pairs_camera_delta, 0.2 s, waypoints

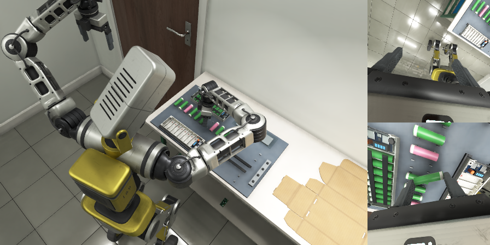R 108 -18 1267, -2 59 80, -19 79 -59, 64. L -334 -314 1009, -2 60 80, 90 36 -25, 110. Base. Camera 1076, 2 -60 -80

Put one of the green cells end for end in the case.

R: position x=-11 y=+5 z=-6 rotation rx=+0.3 ry=-10.7 rz=-14.4 grip=-10 | L: position x=+0 y=+0 z=+0 | base forward=-1 left=+0 turn_left=+0.0
